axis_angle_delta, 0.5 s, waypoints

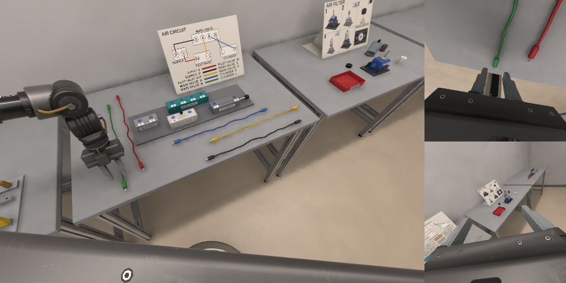R 421 -534 503, 94 -29 -21, -30 -95 -6, 110. L 375 361 67, -33 -19 -92, 51 -86 0, 34. Base. Head 5 54. Camera 122 6 657, 58 5 -81, 8 -100 0

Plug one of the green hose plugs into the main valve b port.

right position: 0.1 0.0 0.0
left position: -0.8 -0.5 -5.0; rotation: -0.18 -0.84 0.50 0.1
base: 0.0 0.0 0.0
head: -0.2 -0.1
